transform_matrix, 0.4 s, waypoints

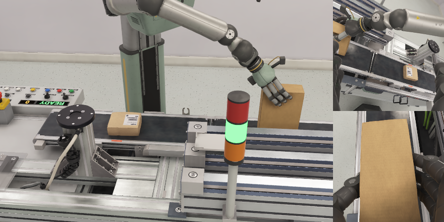R 749 31 127, 47 48 -74, 71 -70 0, 54, tips 0 -36 144, 23 35 147, 0 35 147, -23 35 147. L 461 107 444, 49 -72 -49, -58 -69 43, 126, tips 0 76 145, 23 -74 147, 0 -74 147, -23 -74 147. Camera 1530 -1091 931, -67 50 -55, 62 79 -3
right matrix: 0.519 0.712 0.473 0.749 0.526 -0.702 0.480 0.031 0.674 0.000 -0.739 0.127; gripper: 0.054; thumb: 0.000 -0.036 0.144; index: 0.023 0.035 0.147; middle: 0.000 0.035 0.147; ring: -0.023 0.035 0.147
left matrix: 0.647 -0.583 0.491 0.461 -0.072 -0.688 -0.722 0.107 0.759 0.432 -0.487 0.444; gripper: 0.126; thumb: 0.000 0.076 0.145; index: 0.023 -0.074 0.147; middle: 0.000 -0.074 0.147; ring: -0.023 -0.074 0.147

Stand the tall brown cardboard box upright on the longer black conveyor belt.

right matrix: 0.518 0.712 0.475 0.749 0.525 -0.703 0.480 0.030 0.675 0.000 -0.738 0.119; gripper: 0.039; thumb: 0.000 -0.028 0.143; index: 0.023 0.030 0.147; middle: 0.000 0.030 0.146; ring: -0.023 0.030 0.147
left matrix: 0.646 -0.584 0.492 0.461 -0.073 -0.688 -0.722 0.107 0.760 0.430 -0.487 0.444
